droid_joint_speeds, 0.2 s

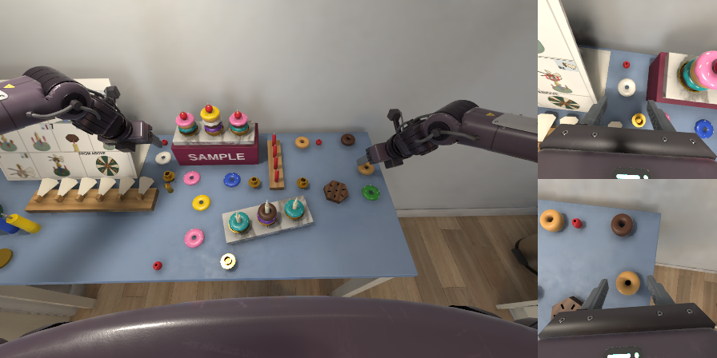R joints 97 63 -123 94 -40 -6 -73, 572 -344 58, 41 9 -91, 21 -98 0, 68. L joints 105 59 -120 93 -51 -8 -56, 602 344 123, 43 1 -90, 2 -100 0, 70. Torso joints 754. Base. Head -2 56. Camera 127 -3 632, 55 -2 -83, -4 -100 0

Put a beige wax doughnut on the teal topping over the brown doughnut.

[-0.16, -0.06, -0.02, -0.09, 0.17, -0.03, -0.03, 0.38, 0.00, 0.00, 0.00, 0.00, 0.00, 0.00, 0.00, 0.36, 0.000, 0.000, 0.000, 0.00, 0.00, 0.00]
